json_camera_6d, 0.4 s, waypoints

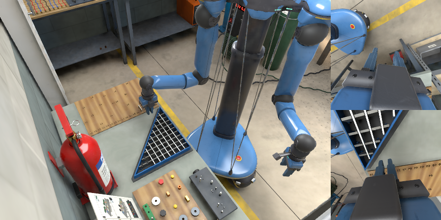R -93 7 1424, 2 66 75, -86 39 -32, 13. L 571 281 1166, 1 65 76, -10 76 -65, 46. Base. Camera 1154, -2 -65 -76
{"right": {"position": [-0.093, 0.007, 1.424], "rotation": [0.505, 0.641, -0.578, -0.863, 0.388, -0.324], "gripper": 0.013}, "left": {"position": [0.571, 0.281, 1.166], "rotation": [0.995, 0.066, -0.072, -0.097, 0.755, -0.648], "gripper": 0.046}, "base": [0.000, 0.000, 0.000]}

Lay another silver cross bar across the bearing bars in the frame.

{"right": {"position": [-0.100, -0.078, 1.513], "rotation": [0.505, 0.651, -0.566, -0.863, 0.390, -0.321], "gripper": 0.013}, "left": {"position": [0.571, 0.281, 1.166], "rotation": [0.995, 0.065, -0.072, -0.097, 0.755, -0.648], "gripper": 0.046}, "base": [0.000, 0.000, 0.000]}
